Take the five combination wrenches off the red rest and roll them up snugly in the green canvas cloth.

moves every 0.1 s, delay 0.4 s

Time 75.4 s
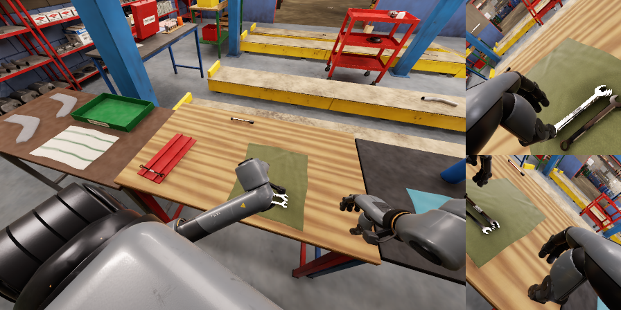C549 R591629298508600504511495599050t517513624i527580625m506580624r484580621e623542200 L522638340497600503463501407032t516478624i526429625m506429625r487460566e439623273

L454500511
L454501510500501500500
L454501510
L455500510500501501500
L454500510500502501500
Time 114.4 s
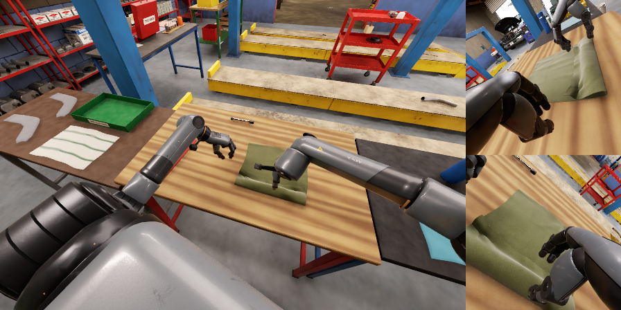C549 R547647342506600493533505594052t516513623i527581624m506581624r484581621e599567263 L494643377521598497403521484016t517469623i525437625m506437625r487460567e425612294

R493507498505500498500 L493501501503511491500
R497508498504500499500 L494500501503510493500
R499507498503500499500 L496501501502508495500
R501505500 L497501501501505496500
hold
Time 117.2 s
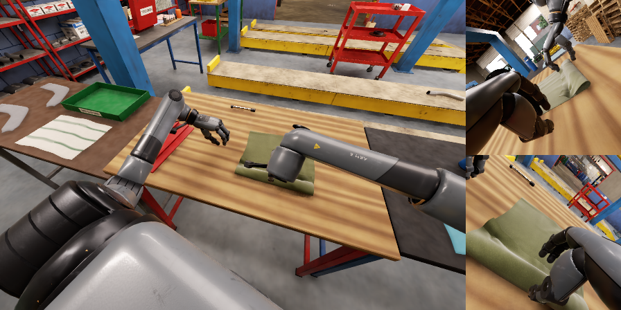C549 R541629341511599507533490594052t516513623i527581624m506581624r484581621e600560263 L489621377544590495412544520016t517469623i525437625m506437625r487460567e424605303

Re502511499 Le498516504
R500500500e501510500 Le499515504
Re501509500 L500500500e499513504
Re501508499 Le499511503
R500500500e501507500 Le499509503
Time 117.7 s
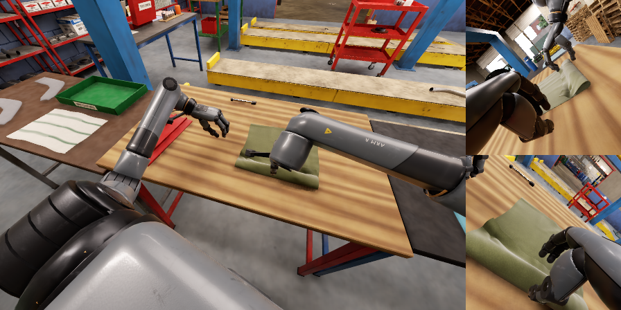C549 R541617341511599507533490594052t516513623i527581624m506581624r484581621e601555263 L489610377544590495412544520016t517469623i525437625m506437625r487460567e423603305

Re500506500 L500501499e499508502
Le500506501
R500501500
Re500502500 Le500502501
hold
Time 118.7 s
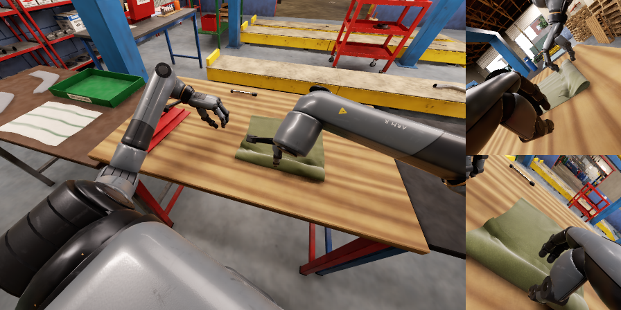C549 R541606341511599507533490594052t516513623i527581624m506581624r484581621e602549263 L489598377544590495412544520016t517469623i525437625m506437625r487460567e423600308

R500503499
R500505500 L500500500
R500505500
R500505500499500500500
R500505499
R500506499499499501500
R500507500
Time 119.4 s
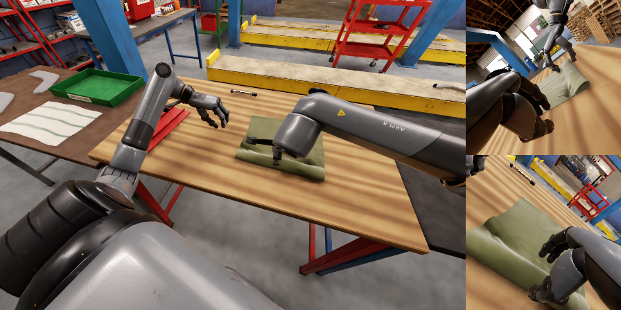C549 R541608341511599507533490594052t516513623i527581624m506581624r484581621e602550263 L489598377544590495412544520016t517469623i525437625m506437625r487460567e423600308

R501506500
R500506500
R500506500499500500500
R500505499
R500505499
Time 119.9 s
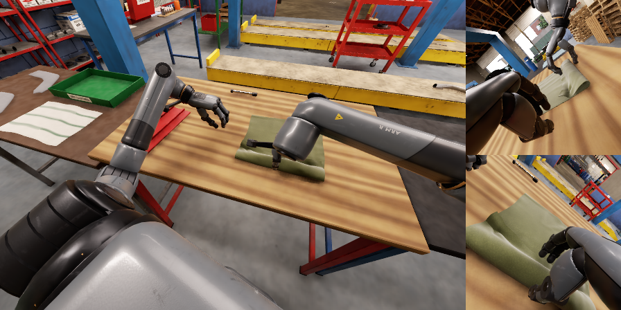C549 R541611341510599506532491594052t516513623i527581624m506581624r484581621e602551263 L489598377544590495412544520016t517469623i525437625m506437625r487460567e423600308

R499505499
R499504500
R500502500
hold
hold
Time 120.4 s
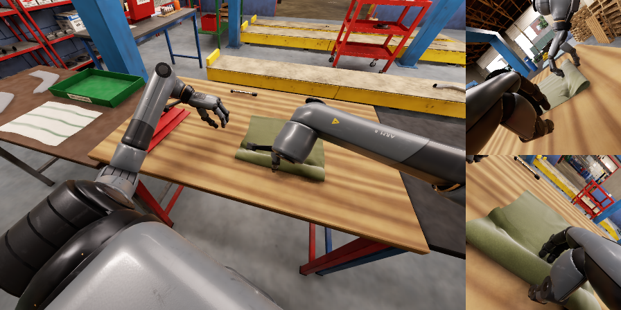C549 R541614341510599505532492594052t516513623i527581624m506581624r484581621e602553263 L489598377544590495412544520016t517469623i525437625m506437625r487460567e423600308

Rt500507500i500495500m500496500r500495500
hold
R500500500499500500500i500495500m500496500r500495500
Rt500504500i500495500m500496500r500495500
Rt500503500m500496500r500495500
Rt500503500i500496500m500496500r500495500
Rt500504500i500496500m500496500r500495500
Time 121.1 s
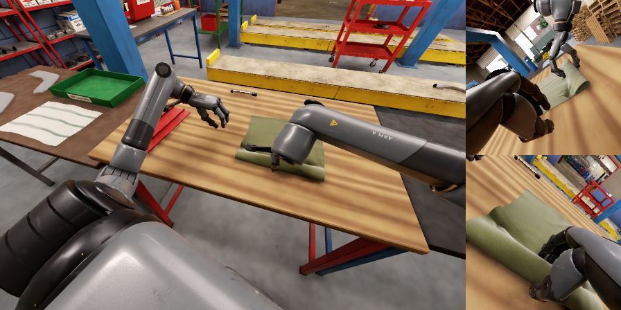C549 R541615341510599505532492594044t517518624i526577624m506578624r485577621e601553263 L489598377544590495412544520016t517469623i525437625m506437625r487460567e423600308

Rt500504500i500496500m500496500r500495500
Rt500504500i500496500m500496500r500495500
Rt500505500i500496500m500496500r500495500
Rt500505500i500496501m500496501r500495500
Rt500505499i500496500m500496500r501494500
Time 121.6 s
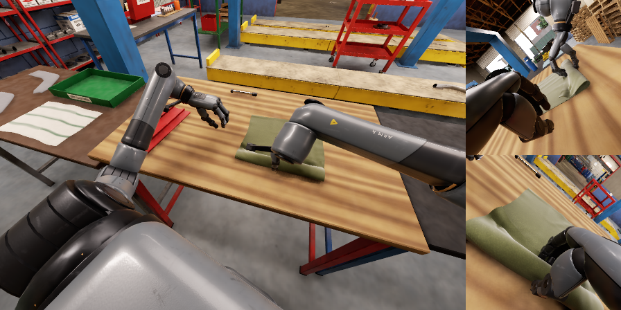C549 R541615341510599504532493594033t517522624i526571624m506572624r485570621e601553263 L489598377544590495412544520016t517469623i525437625m506437625r487460567e423600308

Rt500506500i499494500m500495500r501494500
Rt500504500i499493500m500495500r501493499
Rt500502499i499492499m500495500r501493499
Ri500497499m500494500r501492499
Rm500494500r501493499
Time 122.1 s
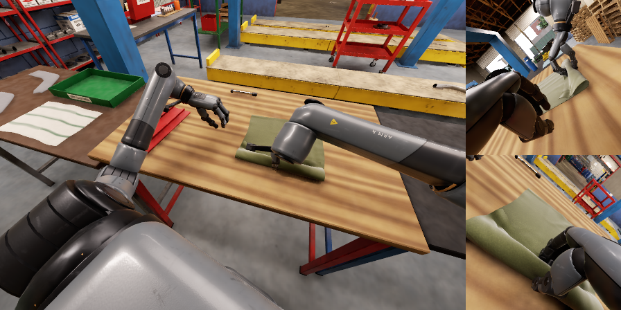C549 R541615341510599504532493594023t517526624i525566625m506566625r486564622e601553263 L489598377544590495412544520016t517469623i525437625m506437625r487460567e423600308

R500501499m500494499
Rt500505499m500493499r500499499
Rt500508499i500496499m500497498r500498499
Rt501514498i499493498m500495498r500497499
Rt502520496i499490497m500494497r500497499
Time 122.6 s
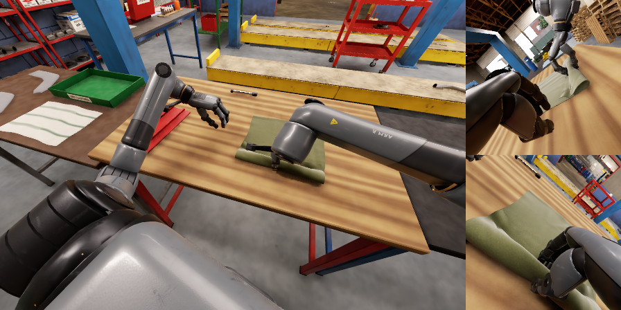C549 R541615341510599504532493595023t516522624i525563625m506561626r487557622e601553263 L489598377544590495412544520016t517469623i525437625m506437625r487460567e423600308

Rt502521495i499489497m500493497
Rt502522495r500497499
Ri499490497m500492497
hold
hold
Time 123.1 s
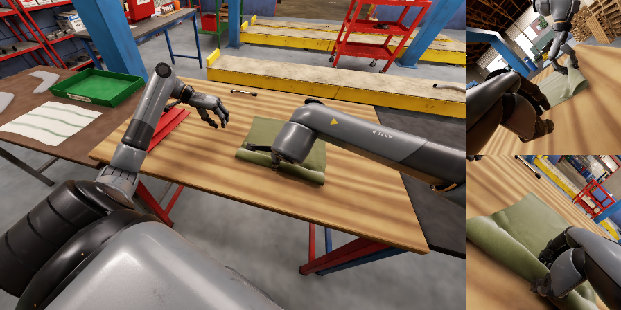C549 R541614341510599504532493594022t517522624i525562625m506560626r487556621e601553263 L489598377544590495412544520016t517469623i525437625m506437625r487460567e423600308

hold
hold
hold
Rm500491497
hold
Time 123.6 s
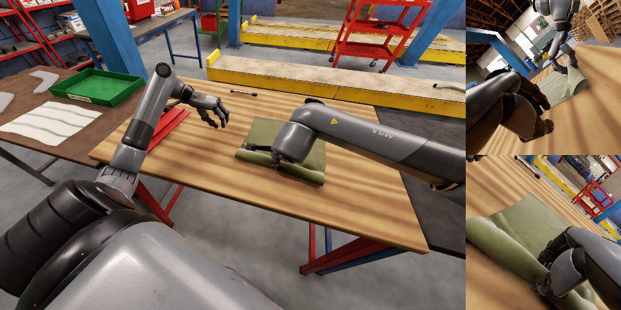C549 R541614341510599504532493594021t517523624i525560625m506560625r487555621e601553263 L489598377544590495412544520016t517469623i525437625m506437625r487460567e423600308

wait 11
Rt501516496i499492497m500493497
Rt500512498i500495499m500494498r500498499
hold
hold
hold
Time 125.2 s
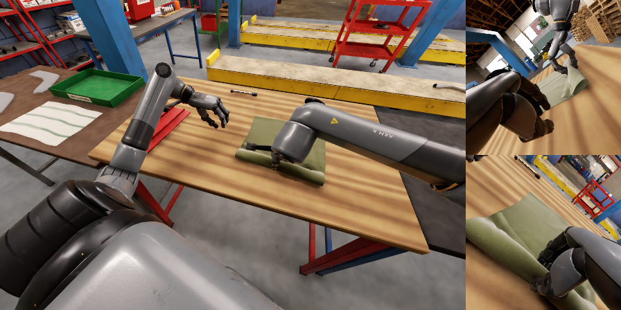C549 R541614341510599504532493594021t517523624i525560625m506560626r487556621e601553263 L489598377544590495412544520016t517469623i525437625m506437625r487460567e423600308

hold
Ri500494498
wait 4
R500503499498500501500
R500502500494499503500
R500501502490499504500
R501501502488499504500
R501501502488499505500t501513497r500499500
R501501503488499505500m500496499
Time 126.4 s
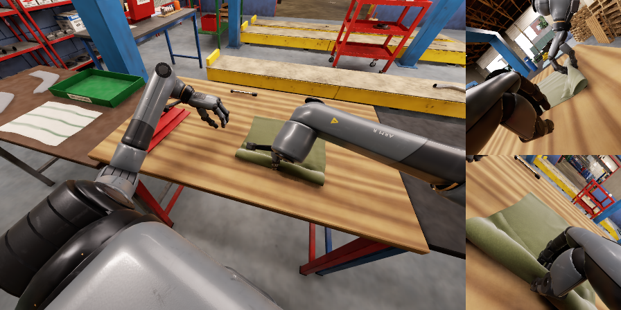C549 R541614341510599504532493595021t517523625i525561625m506559625r487555621e601553263 L489598377544590495412544520016t517469623i525437625m506437625r487460567e423600308

R501501503488499504500
R501501503488499504500
R501501503488499504500r500498499
R501501503488499504500i500497499
R501500502488499504500t500507499i500496499m500498499
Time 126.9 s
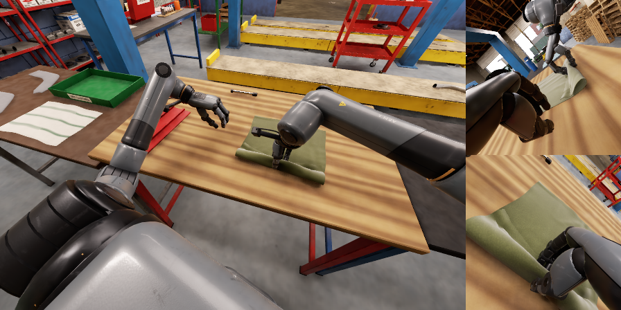C549 R541614341502599484530515594020t517522624i525560625m506558625r487555621e599554265 L489598377544590495412544520016t517469623i525437625m506437625r487460567e423600308

R501500502488499505500t500508498m500497499
R501501502491499504500t501509498i500495499
R501501501495500502500m500496499
R500500500t501507499i500496499
Rt501509498i500495498
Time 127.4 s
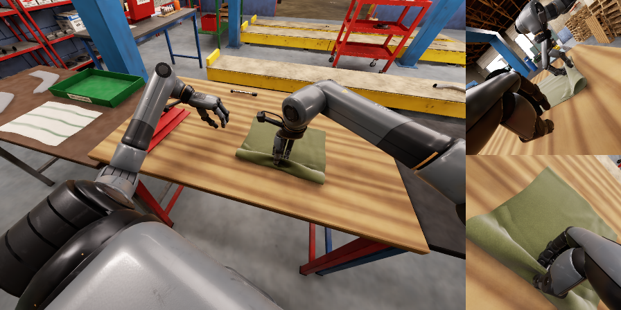C549 R541615341496592462526538589009t517531623i524557624m506556624r487554620e594555269 L489598377544590495412544520016t517469623i525437625m506437625r487460567e423600308

Rt500507499i500496499
hold
Ri500495499m500496499
R500499499501500499500t501506498i500498499m500498499r500502500
R499497497503501498500t500499499i501506500m500507500r499510501
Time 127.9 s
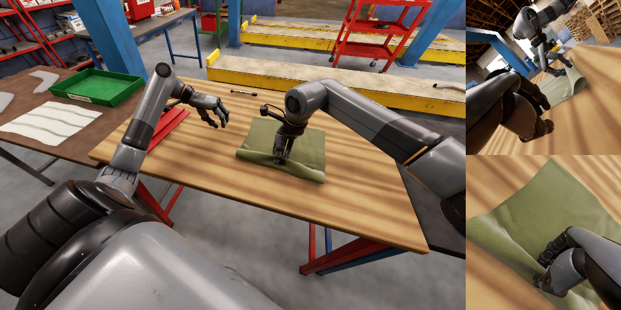C549 R541615341493588454524547585008t517531623i524556624m506555625r487554620e591556271 L489598377544590495412544520016t517469623i525437625m506437625r487460567e423600308

R498496494505502498500t500491500i501515500m500512499r499513501
R497496493507502497500t500488500i502516500m500516499r499516500
R497498494509502496500m500513500r499512500
R498500495511502496500
R499502496513502496500
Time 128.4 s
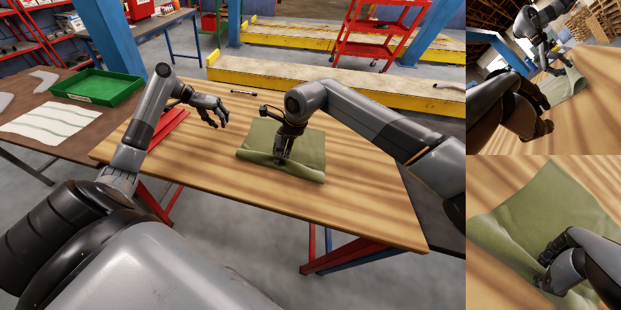C549 R541614341494589455525545586009t517531623i524558625m506557625r487557621e592556270 L489598377544590495412544520016t517469623i525437625m506437625r487460567e423600308

R498504496514502495500
R498504496515501494500
R499504497515501494500
R499504497514501495500
R498504497513500496500
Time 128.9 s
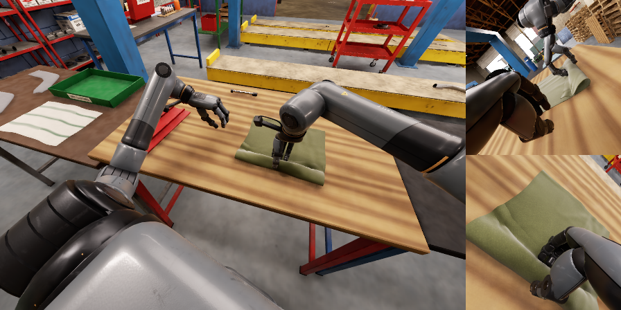C549 R540614339499596473531526591037t517520623i526574625m506574624r485574621e597553266 L489598377544590495412544520016t517469623i525437625m506437625r487460567e423600308

R499503497511500496500
R499502498507500497500
R500502499504500499500
hold
hold
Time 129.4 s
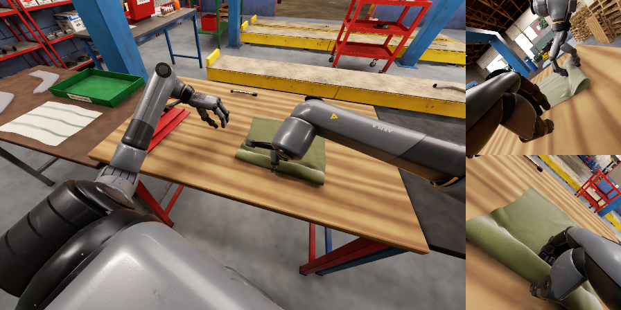C549 R540615339508600500534497594038t517519623i526574625m506574624r485574621e601551264 L489598377544590495412544520016t517469623i525437625m506437625r487460567e423600308

hold
R500501500t501506501
R500501500500500499500
hold
hold
hold
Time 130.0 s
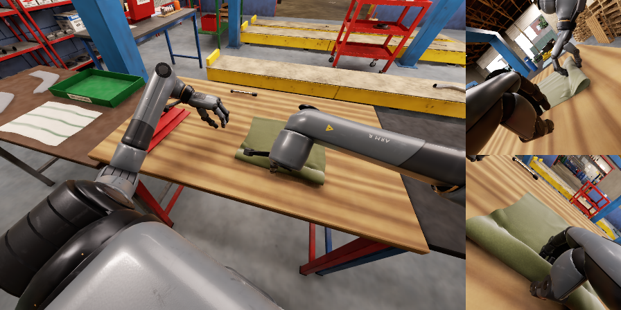C549 R540615339510599508534489593038t517519623i526574625m506574624r485574621e601551263 L489598377544590495412544520016t517469623i525437625m506437625r487460567e423600308

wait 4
R501502501498500501500
R501502501496500501500
R501501501495500501500
R501501502496500501500
R500500501497500501500t500502500
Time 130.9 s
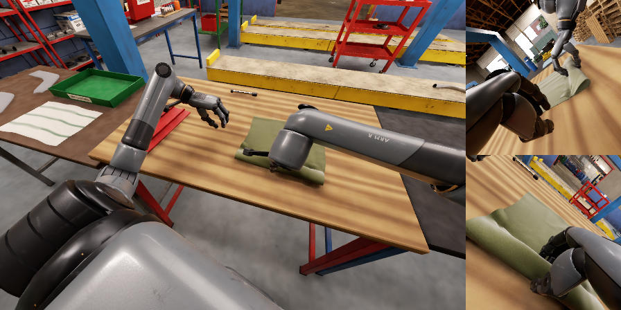C549 R540615339511599507534489593034t517523624i526574625m506574625r485574621e601551264 L489598377544590495412544520016t517469623i525437625m506437625r487460567e423600308

hold
R500501500
hold
Rt501509499
hold
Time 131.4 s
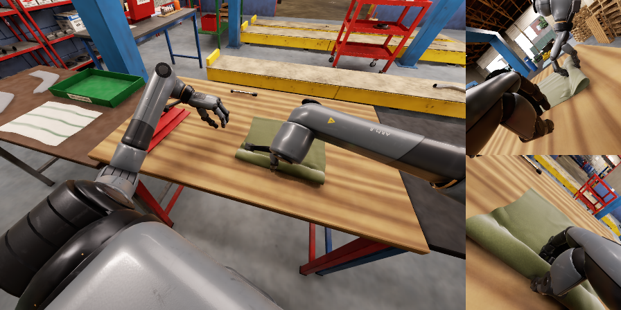C549 R540615339509600500534497594032t518525624i526573624m506574624r485574621e601551264 L489598377544590495412544520016t517469623i525437625m506437625r487460567e423600308

Rt502509499
Rt502509499
Rt502509499
Rt501508499
hold
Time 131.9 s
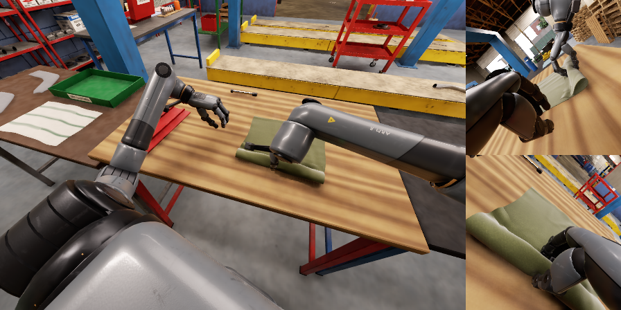C549 R540616339509600500534497594026t518531624i526574624m506574624r485574621e600551264 L489598377544590495412544520016t517469623i525437625m506437625r487460567e423600308

hold
hold
hold
R501501500497500501500
R501500501493500503500
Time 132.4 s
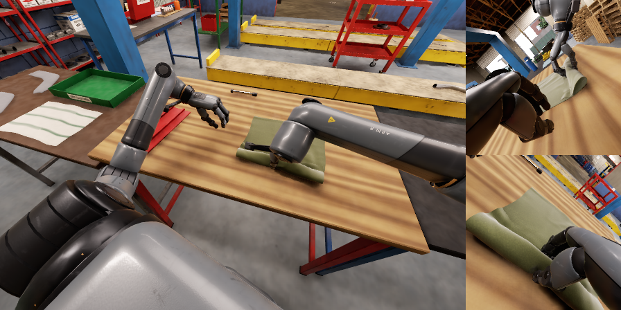C549 R540615339509600500534497594023t520537624i526576625m506576625r485574621e600551264 L489598377544590495412544520016t517469623i525437625m506437625r487460567e423600308

R501499502489500504500
R501499502488500505500
R501500502488500505500
R501501502488500504500
R501501502487500504500
R501501502487500504500
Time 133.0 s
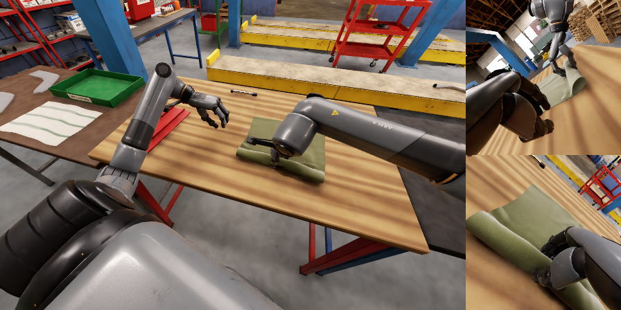C549 R540615339505599491534506594023t520537624i526576625m506576625r485574621e600551265 L489598377544590495412544520016t517469623i525437625m506437625r487460567e423600308

R501501502488500505500
R501501501488500505500
R501501502487500505500
R501501502487500504500
R500501501490500503500
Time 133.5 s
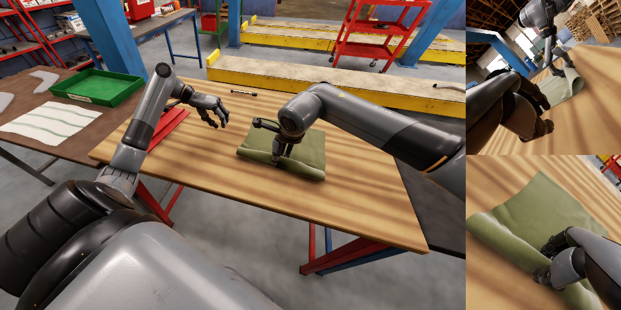C549 R540614340498595470533529590022t520537624i526575624m506576625r485575621e596553268 L489598377544590495412544520016t517469623i525437625m506437625r487460567e423600308

hold
hold
hold
R500499500t497481500i500497500m500496500r500497500
Rt497479500i500498500m500498500r500499500
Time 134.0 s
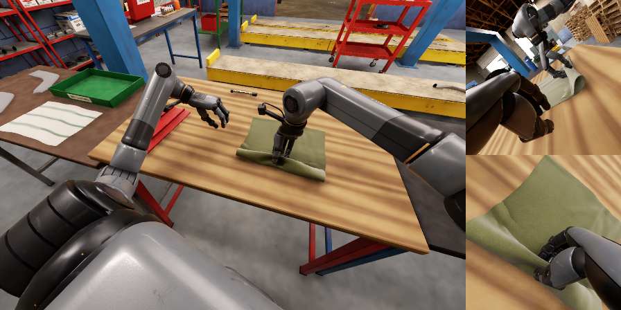C549 R540614340491587451530549582016t520541623i526573624m506574624r485574621e591554271 L489599377544590495412544520016t517469623i525437625m506437625r487460567e423600308

R500498500t497483500
R500496500i500501500
hold
hold
R501500500m500501500
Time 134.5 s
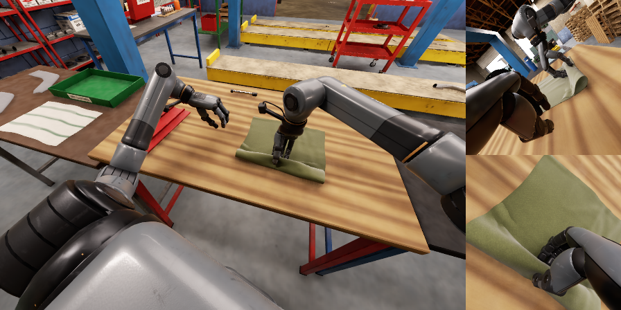C549 R540614340490586451530550581027t518528623i526572624m506572625r485573621e590554271 L489598377544590495412544520016t517469623i525437625m506437625r487460567e423600308

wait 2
R500500500
hold
Lt500502500i500498500m500498500
R500497501501500500500 L502499501500498500500t500508500i501493500m500493500
R501493502502500499500 L505498503500496501500t500509500i501492500m500492500
